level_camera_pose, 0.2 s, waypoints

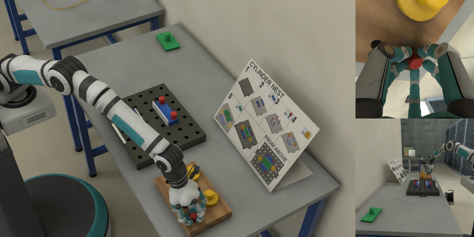R 49 1310 840, 31 93 -22, 9 -25 -96, 28, tips 0 -21 147, 21 -7 147, 13 18 146, -13 18 146, -20 -6 147. Base. Camera 1372, 0 71 70, 100 0 0
R512827460531593478509475404028t500500500i500500500m500500500r500500500l500500500 B500500500

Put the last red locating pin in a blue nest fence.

R512827460531593478509474404019t500505500i495502500m498497500r503496500l505502500
